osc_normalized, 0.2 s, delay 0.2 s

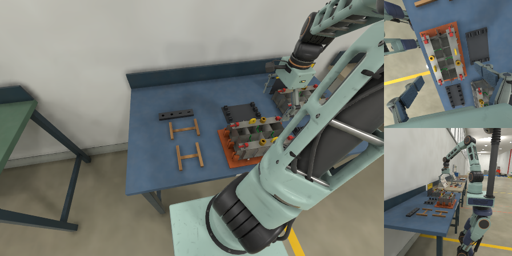R 370 -287 263, 0 0 -100, 100 -2 0, 138. Base. Camera -8 121 729, 58 -12 -81, -20 -98 0

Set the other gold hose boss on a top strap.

done
